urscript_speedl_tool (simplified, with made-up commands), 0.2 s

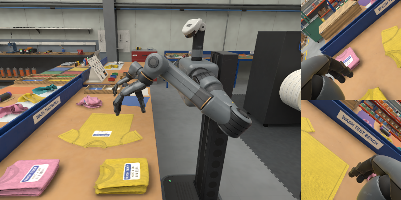R -204 432 1286, 0 100 0, -100 0 3, 88, tips 17 -3 124, 28 101 125, 6 102 124, -17 99 121. L -78 307 711, 1 100 0, 100 -1 2, 88, tips 17 5 124, 28 -100 125, 6 -101 125, -17 -99 121. Base. Camera 606, 0 35 94, 100 -1 0

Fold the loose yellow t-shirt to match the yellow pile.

right: speedl(in_tool([0.001, -0.004, 0.027, 0.00, 0.00, 0.00]), a=5)
right: rq_move(39)
right: set_thumb([0.000, 0.031, 0.001])
right: set_index([0.000, -0.014, 0.002])
right: set_middle([0.000, 0.000, 0.000])
right: set_ring([0.001, -0.014, 0.000])
left: speedl(in_tool([0.163, -0.106, 0.084, 0.00, 0.01, 0.02]), a=5)
left: rq_move(43)
left: set_thumb([0.001, -0.035, 0.009])
left: set_index([-0.004, 0.025, 0.008])
left: set_middle([0.000, 0.015, 0.002])
left: set_ring([0.001, 0.014, 0.000])
set_base([0.000, 0.000, 0.00])
